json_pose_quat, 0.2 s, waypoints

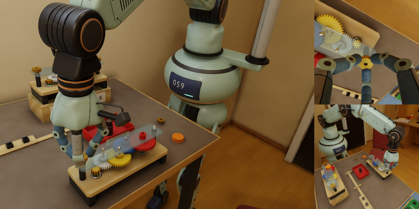R 662 100 109, -1 -2 -100, 98 -21 -1, 20, tips 0 -19 146, 15 7 145, -15 9 145. Base. Camera 902 434 452, -73 -49 -48, -60 80 10
{"arm": {"position": [0.662, 0.100, 0.109], "rotation": [0.004, 0.778, 0.629, -0.009], "gripper": 0.020, "thumb": [0.000, -0.019, 0.146], "index": [0.015, 0.007, 0.145], "middle": [-0.015, 0.009, 0.145]}, "base": [0.000, 0.000, 0.000]}

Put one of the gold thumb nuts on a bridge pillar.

{"arm": {"position": [0.662, 0.098, 0.108], "rotation": [0.000, 0.978, 0.209, -0.006], "gripper": 0.006, "thumb": [0.000, -0.010, 0.141], "index": [0.005, 0.002, 0.140], "middle": [-0.006, 0.001, 0.140]}}
